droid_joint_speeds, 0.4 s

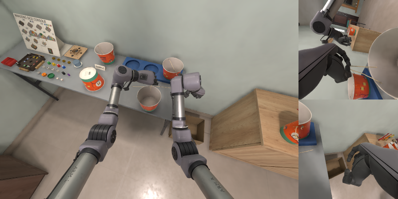R joints 34 -12 81 -38 -101 58, 579 -254 982, -6 13 -99, 43 -89 -14, 12, tips 15 27 108, 23 65 109, 5 44 75, -11 40 66, -27 38 59. L joints 46 -5 45 -119 79 52, 660 -31 1021, 51 -46 -72, 42 87 -26, 0, tips 15 -42 109, 21 -49 110, 5 -45 62, -12 -43 56, -28 -40 51. Torso joints 502. Base. Head 0 62. Camera 224 0 1596, 47 0 -88, 0 -100 0

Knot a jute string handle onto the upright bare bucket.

[-0.03, 0.08, 0.09, 0.76, 0.04, -1.05, 0.93, 0.000, 0.009, -0.002, -0.001, -0.010, -0.002, 0.000, 0.000, -0.006, 0.000, 0.000, 0.000, 0.000, 0.000, 0.000, -0.06, 0.03, 0.14, 0.04, 0.05, 0.66, 1.00, 0.000, 0.000, 0.000, 0.000, 0.000, 0.000, 0.000, 0.000, 0.000, 0.000, 0.000, 0.000, 0.000, 0.000, 0.000, 0.000, 0.000, -0.001, 0.000, 0.00, 0.00]
